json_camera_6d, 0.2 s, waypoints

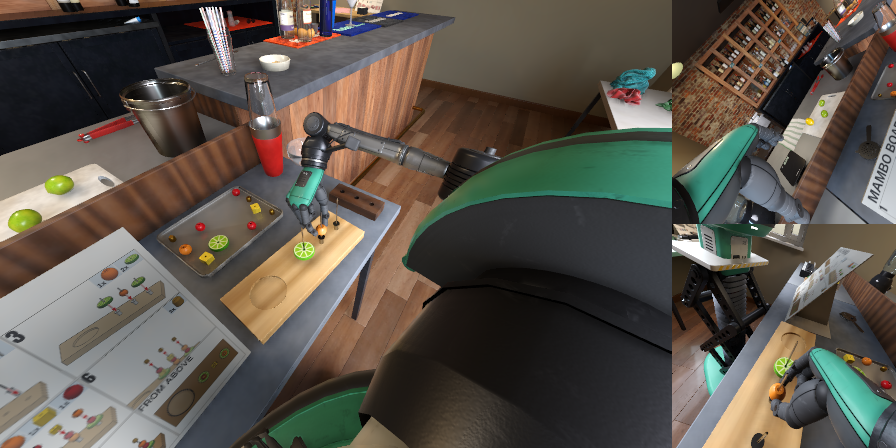R -40 6 577, 25 79 55, -62 57 -54, 11, tips 15 28 124, 15 64 126, 7 45 66, -10 42 58, -21 40 53. L -516 134 -70, -34 49 81, 40 85 -34, 96, tips 15 12 123, 21 -106 124, 4 -106 125, -13 -107 122, -28 -104 102. Base. Head -43 46. Camera 508, 3 -67 -74
{"right": {"position": [-0.040, 0.006, 0.577], "rotation": [0.743, 0.206, -0.636, -0.619, 0.572, -0.539], "gripper": 0.011, "thumb": [0.015, 0.028, 0.124], "index": [0.015, 0.064, 0.126], "middle": [0.007, 0.045, 0.066], "ring": [-0.010, 0.042, 0.058], "little": [-0.021, 0.040, 0.053]}, "left": {"position": [-0.516, 0.134, -0.070], "rotation": [0.850, -0.210, 0.484, 0.404, 0.849, -0.342], "gripper": 0.096, "thumb": [0.015, 0.012, 0.123], "index": [0.021, -0.106, 0.124], "middle": [0.004, -0.106, 0.125], "ring": [-0.013, -0.107, 0.122], "little": [-0.028, -0.104, 0.102]}, "base": [0.000, 0.000, 0.000], "head": [-0.746, 0.798]}

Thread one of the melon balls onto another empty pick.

{"right": {"position": [-0.041, 0.017, 0.588], "rotation": [0.744, 0.209, -0.634, -0.619, 0.573, -0.538], "gripper": 0.000, "thumb": [0.016, 0.035, 0.123], "index": [0.016, 0.058, 0.125], "middle": [0.007, 0.045, 0.066], "ring": [-0.010, 0.042, 0.058], "little": [-0.021, 0.040, 0.053]}, "left": {"position": [-0.516, 0.134, -0.070], "rotation": [0.850, -0.209, 0.484, 0.404, 0.849, -0.342], "gripper": 0.096, "thumb": [0.015, 0.012, 0.123], "index": [0.021, -0.106, 0.124], "middle": [0.004, -0.106, 0.125], "ring": [-0.013, -0.107, 0.122], "little": [-0.028, -0.104, 0.102]}, "base": [0.000, 0.000, 0.000], "head": [-0.746, 0.798]}
